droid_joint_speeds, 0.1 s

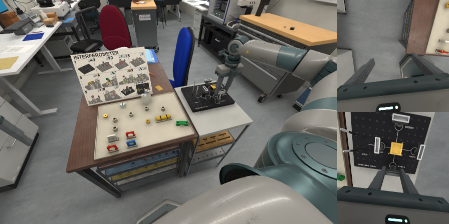R joints 79 83 -81 96 -92 88 -152, 493 -618 846, 0 0 -100, -26 -97 0, 48. L joints 84 55 -71 109 91 -104 53, 561 330 937, 0 0 -100, -1 -100 0, 128. Torso joints 615. Camera 123 -41 1338, 58 -34 -74, -50 -86 0

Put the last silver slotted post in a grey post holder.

[-0.04, 0.00, -0.02, -0.01, -0.01, -0.06, -0.01, 0.71, 0.00, 0.00, 0.00, 0.00, 0.00, 0.00, 0.00, 0.00, 0.000]
